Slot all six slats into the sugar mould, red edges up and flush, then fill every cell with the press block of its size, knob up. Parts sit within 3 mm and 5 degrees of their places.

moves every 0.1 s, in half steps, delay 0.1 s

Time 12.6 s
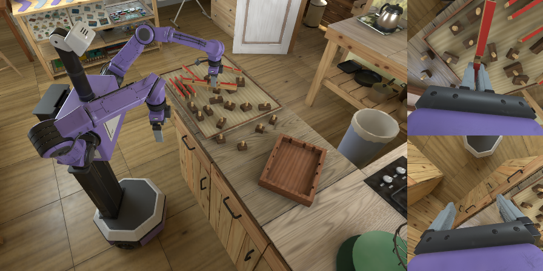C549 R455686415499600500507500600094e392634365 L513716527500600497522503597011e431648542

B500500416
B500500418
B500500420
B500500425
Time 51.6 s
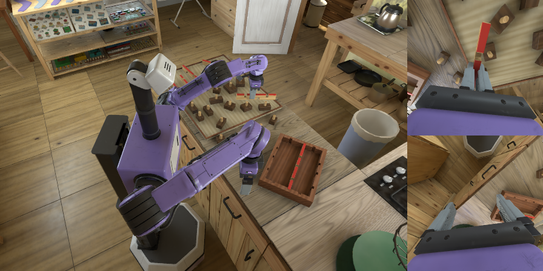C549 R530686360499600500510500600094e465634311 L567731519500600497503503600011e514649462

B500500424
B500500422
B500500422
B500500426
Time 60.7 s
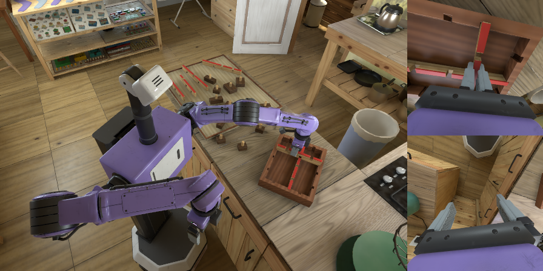C549 R498686323499600501554500584094e416634310 L609752440499600498547503588011e538660417

L500506500
L500508500
L500508500
L500510500
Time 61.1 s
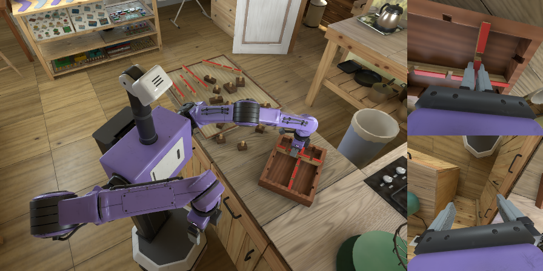C549 R498686323499600501554500584094e416634310 L609754440499600498547503588011e539661417

L500508500
L500508500
hold
L498504501
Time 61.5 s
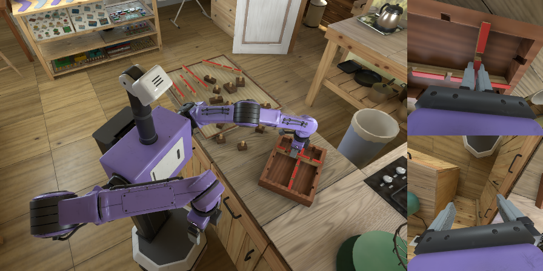C549 R498686323499600501554500584094e416634310 L609755440499600498547503588011e539661417

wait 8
L500500500
L500504500
L500506500
L500510500
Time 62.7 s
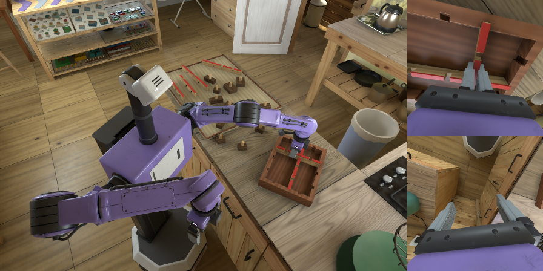C549 R498686323499600501554500584094e416634310 L609756440499600498547503588011e539662417

L500510500
L500512500
hold
L498506501
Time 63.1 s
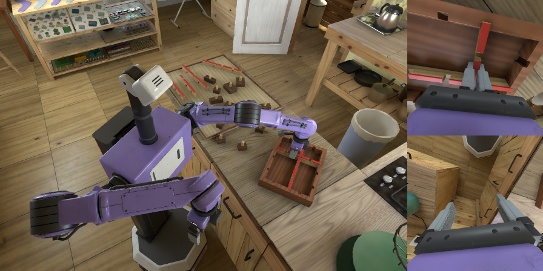C549 R498686323499600501554500584094e416634310 L609758440499600498547503588011e540663417

hold
hold
hold
L499500498500500500519
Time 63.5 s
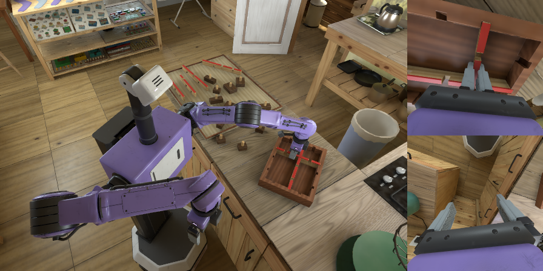C549 R498686323499600501554500584094e416634310 L609758441499600498547503588011e540663417

hold
hold
L500500500
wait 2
L500482500e495496496
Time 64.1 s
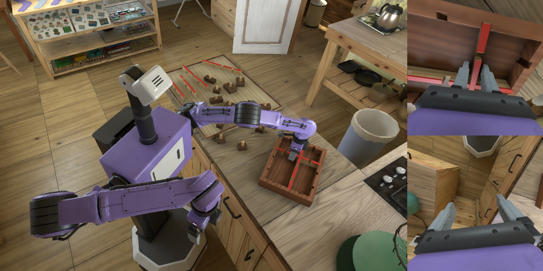C549 R498686323499600501554500584094e416634310 L608758440499600498547503588030e540663417

L500460500e488486496
L499432498500502500500e479472498
L494418499500506500500e474462501
L489412495500516500500e470456502
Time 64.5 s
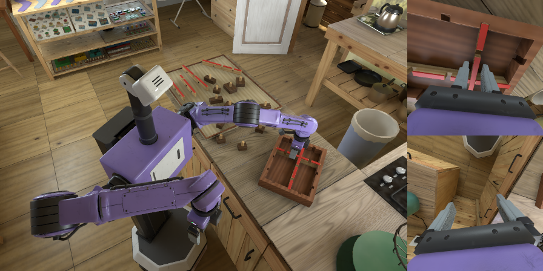C549 R498686323499600501554500584094e416634310 L609753440499600498547503588030e538661416

L485416496500524500500e468456503
L482424496500532500500e467458502
L481434494501534502500
L483448493501532502500
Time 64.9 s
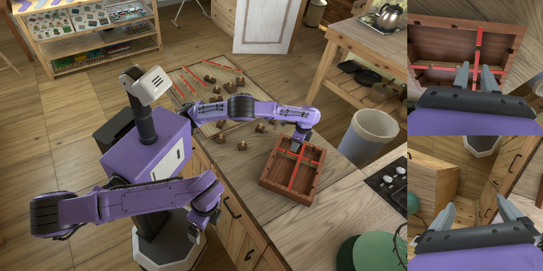C549 R498686323499600501554500584094e416634310 L607738440499600498558502582030e533653417

L487462495501524502500
hold
L497492500500506500500
hold
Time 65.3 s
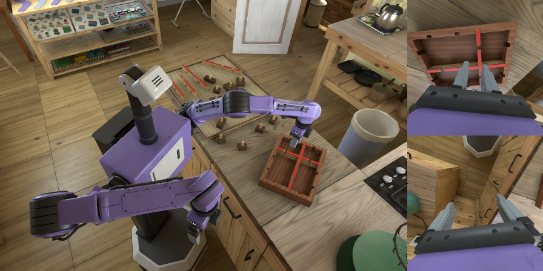C549 R498686323499600501554500584094e416634310 L604731439499600498570502572030e529649417

hold
hold
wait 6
L498498501 B500500499
R499500498 L500498503 B500500498
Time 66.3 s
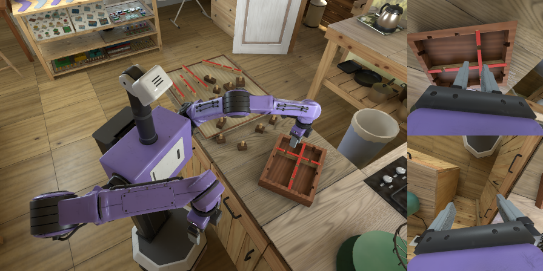C549 R498686323499600501554500584094e416634310 L604731439499600498570502571030e529649417

R496500498 L498498504 B500500496
R495500496500502500500 L499500506500498500500 B500500494
R495500496e496506491 L499500508 B500500493
R495500496e496508491 L496500512 B500500492
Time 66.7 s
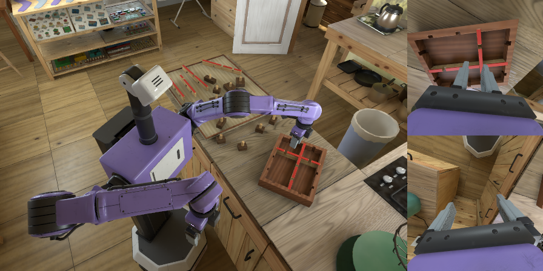C549 R496686322499600501555500583094e415634310 L604731438499600498571502571030e529649416

R495500496500502500500e496508491 L497500517500498500500 B500500490
R493500497e495504493 L495500521500496500500 B500500488
R493500497e495504493 L496500525 B500500487
R493500497500502500500e495504493 L494500529500494500500 B500500486
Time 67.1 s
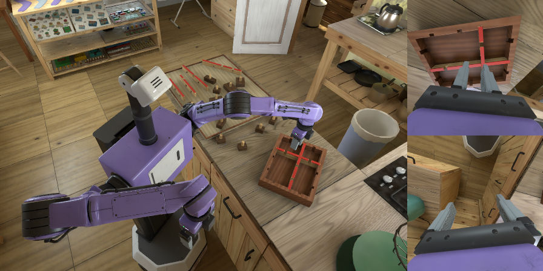C549 R493686320499600501559500581094e411635309 L605731436499600498572502570030e529648415

R495500496 L494500533500494500500 B500500484
R495500496 L494500536500494500500 B500500483
R495500496 L493500539500494500500 B500500482
R496500498500502500500 L493500545500492500500 B500500481
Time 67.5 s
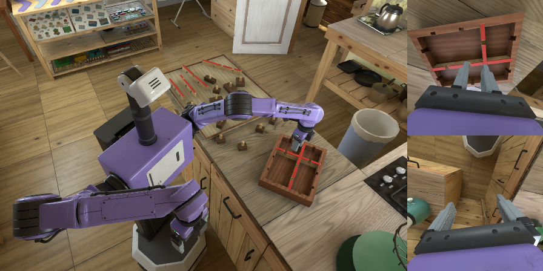C549 R488686317499600501563500578094e406635309 L605731434499600498573502569030e530647412

R496498498 L490500549500492500500 B500500480
R496498498e498504494 L490498551500490500500 B500500479
R496498498e497506492 L491498553500490500500 B500500478
R496500498e497506492 L491500556500490500500 B500500477
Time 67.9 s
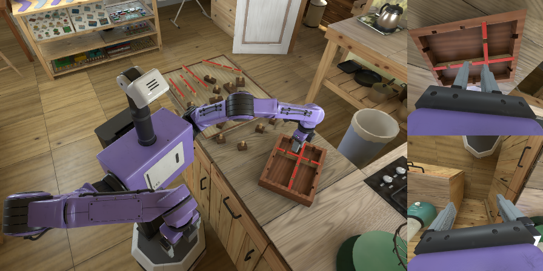C549 R481686314499600501568500573094e400636311 L605731432499600498573502568030e531646410

R496500498500502500500e497504495 L490500559500490500500 B500500477
R496500498 L491500563500490500500 B500500476
R497500500 L489500564500490500500e509498516 B500500475
R496500501 L490500566500490500500 B500500475
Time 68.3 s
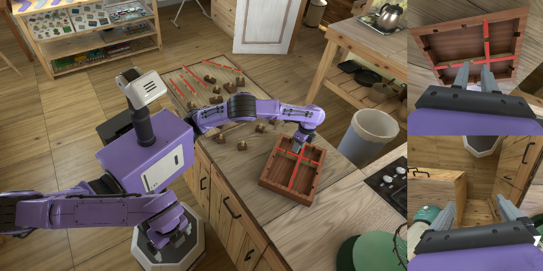C549 R474686310499600501573500568094e393637313 L606731431499600498574503568030e532645407

L489500567501488502500 B500500475
R497500500 L490500569501488502500 B500500474
L488500570500488500500 B500500474
L488500570500488500500 B500500474
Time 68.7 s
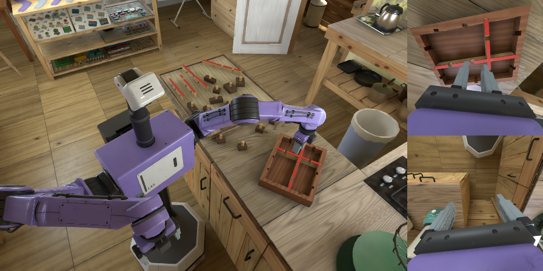C549 R466686308499600501578500562094e385637316 L606731430498600498574503567030e533644403

L489500571502488499500e511494519 B500500474
L489498571502488499500e511496519 B500500474
L489500571502488499500e511496519 B500500475
L488500573500488500500e512496523 B500500475
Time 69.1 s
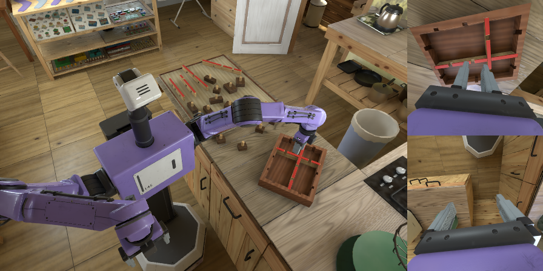C549 R459686306499600501583500556094e378637321 L606731430498600498574502567030e535643400

L489500571500488500500 B500500475
R501500502 L488500570500488500500 B500500476
R503500500 L490500569500488500500 B500500477
L490500569500488500500 B500500478
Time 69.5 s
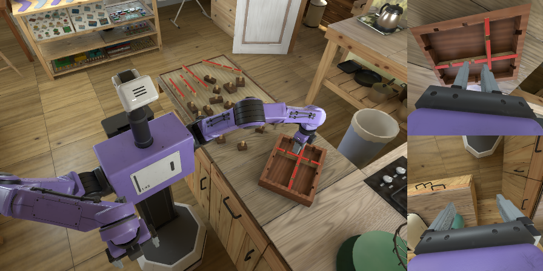C549 R452686305500600501586500550094e372637325 L606731430499600498574503567030e536642397

R503500500 L490500566501488502500 B500500478
R503500500 L491500563501488502500e513500518 B500500479
R503500500500498500500 L491500560502490499500e512500516 B500500480
R503500500 L490500559502490499500e512500516 B500500481
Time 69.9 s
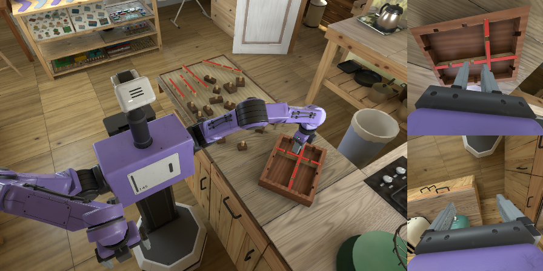C549 R446686304500600501589500545094e367637329 L606731431498600498574503568030e538641396

R504500499 L492500557500490500500e511498519 B500500482
L491498553500492500500 B500500484
R506500501e509494506 L493500552500492500500 B500500485
R506500501500498500500e507494507 L493500549500492500500 B500500486
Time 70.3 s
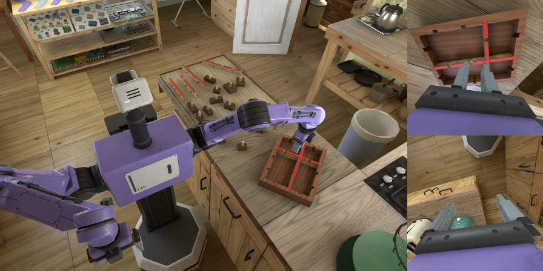C549 R441686304500600501591500541094e364636333 L605731432498600498573503568030e539641394

R506498501 L493500545500492500500 B500500488
R506498501500498500500 L492500540500492500500 B500500490
R506500501 L494500536 B500500491
R506500501500498500500 L493500532501494502500 B500500492
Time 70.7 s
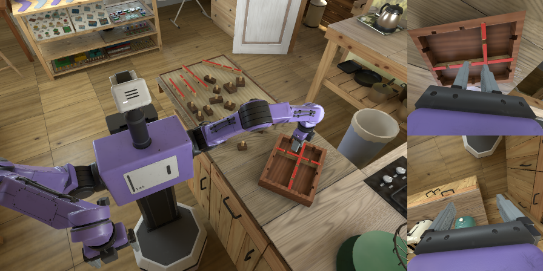C549 R438686304500600501592500539094e363635336 L605731434499600497572503569030e540641393

R504500499 L495500528 B500500493
R507500500500498500500e508494504 L496500522500496500500 B500500495
Re509494506 L497500520 B500500497
R507500500500498500500 L497500517502496499500
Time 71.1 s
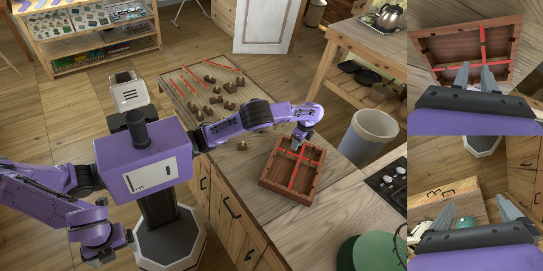C549 R438686304500600501592500538094e362635338 L605731435498600498572503569030e541640394

R506500501 L498500514
R506500501500498500500 L498500511
R504500499e506494505 L499500508
hold
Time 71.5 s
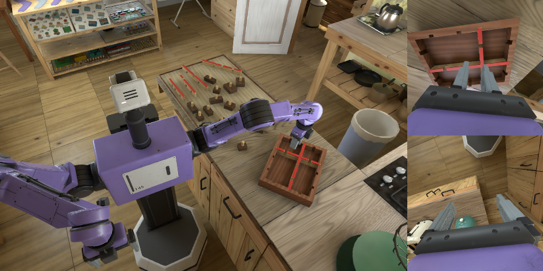C549 R438686304499600501592500539094e363634338 L604731437498600498571502570030e542640394

hold
hold
R500500500
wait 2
B499500500
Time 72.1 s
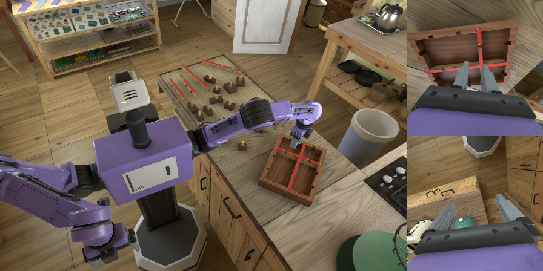C549 R439686304499600501592500539094e364634339 L604731438498600498571502570030e542640394

B495500502
B487500505
B478500508
B469500510
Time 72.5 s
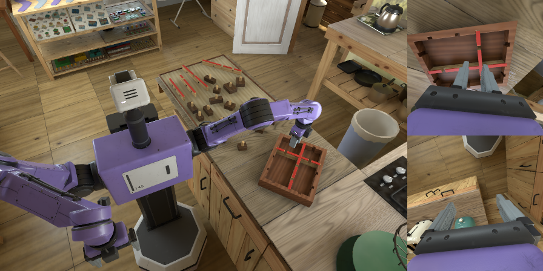C549 R439686305499600502592500540094e363634341 L604731440498600499571502571030e541640397

B462500513
B455499517
B448499520
B442499520
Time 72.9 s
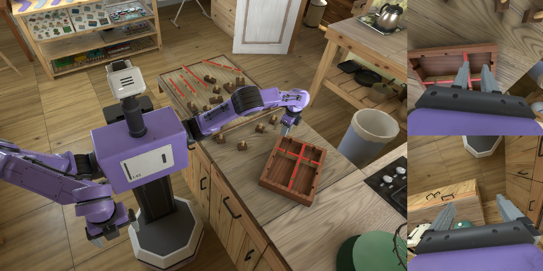C549 R436686320499600501590500543094e360634352 L596731461498600499568502573030e535640414

L498500504 B437499520
L496498505 B432499524
B429498525
B427498526
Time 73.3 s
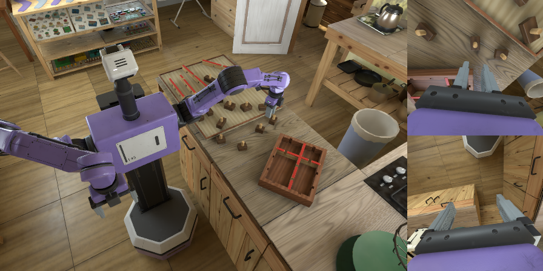C549 R431686343499600501588500548094e352634370 L581731494498600498563502577030e524640444

B426498525
B426498524
B427498525
B428498524
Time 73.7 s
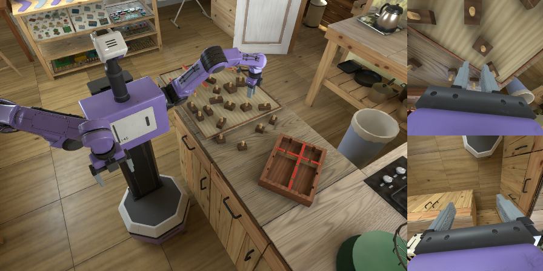C549 R423686371499600501584500555094e342634392 L561731532499600498557502582030e508640478

B431498523
B435499522
B441499520
B446499518
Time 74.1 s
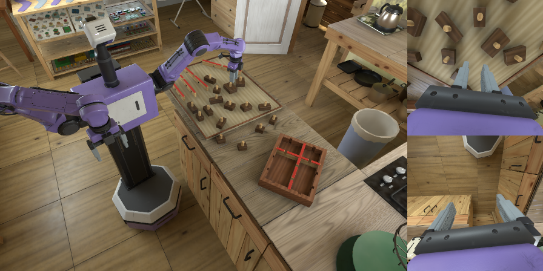C549 R412686396499600501580500561094e331634411 L540731567499600498551502586030e490640509

L501500494 B452499517
L502500496 B459499514
B467499511
B476500508
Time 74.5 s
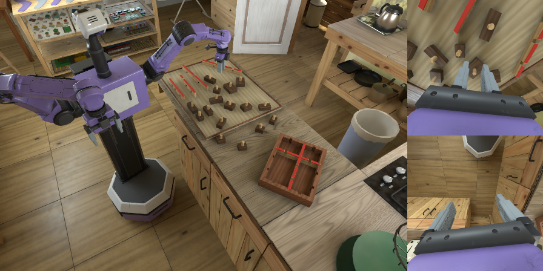C549 R405686413499600501576500565094e323634424 L523731591499600498547502588030e476640530

B484500504
B492500502
hold
hold
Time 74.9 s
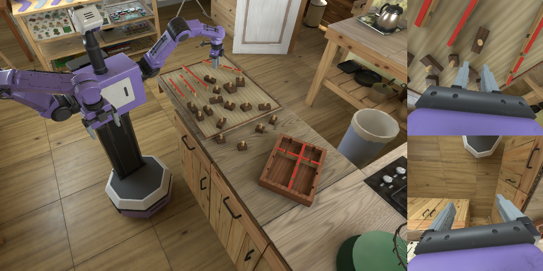C549 R401686420499600501575500566094e319634430 L517731598499600498546502589030e471640537

hold
L500500500
hold
hold
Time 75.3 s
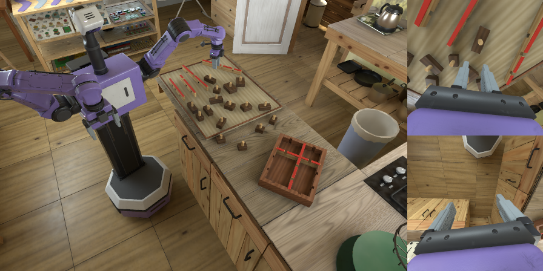C549 R402686419499600501575500566094e319634429 L517731598499600498546502589030e471640537

hold
hold
hold
hold
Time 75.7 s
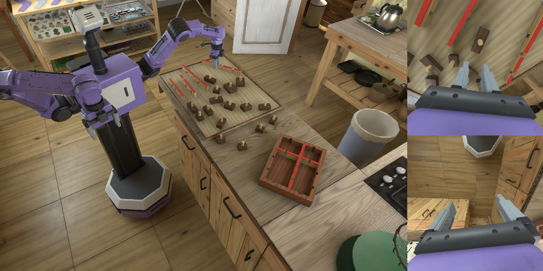C549 R401686419499600501575500566094e319634429 L517731598499600498546502589030e471640537

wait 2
L507504517
L518508536
L529514561
L539516578
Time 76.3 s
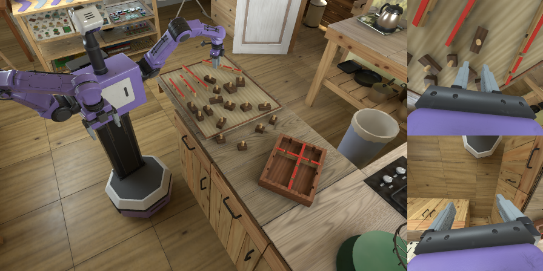C549 R401686419499600501575500566094e319634429 L518731600499600498546502589030e473641539

L541518589
L542518590e539546578
L544518589e534552579
L544518589e530558580
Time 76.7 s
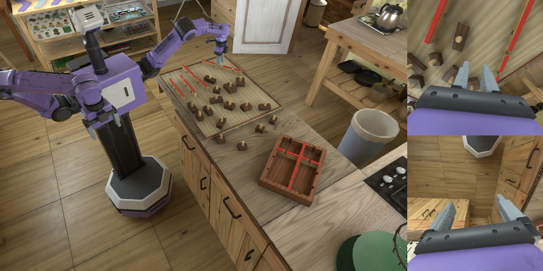C549 R402686419499600501575500566094e319634429 L525734614498600497546503589030e479647552

L543524587e525564583
L539532585e522570583
L534550572
L526564553
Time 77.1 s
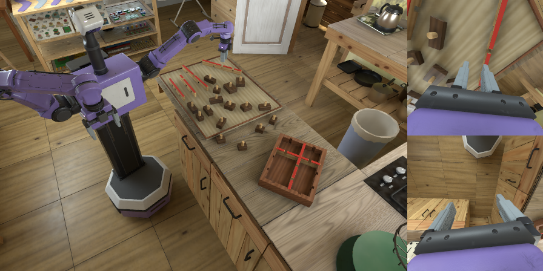C549 R401686419499600501575500566094e319634429 L532737627498600497546503589030e484658566

L516566530
L509554513
L504532502
hold
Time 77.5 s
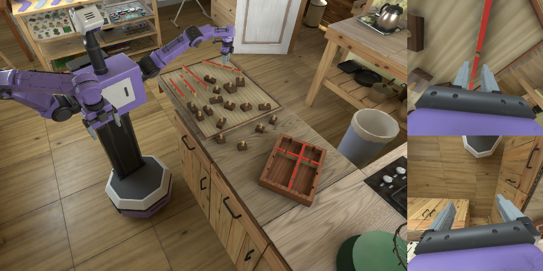C549 R402686419499600501575500566094e319634429 L536749636498600498546503589030e486668575

hold
hold
hold
hold
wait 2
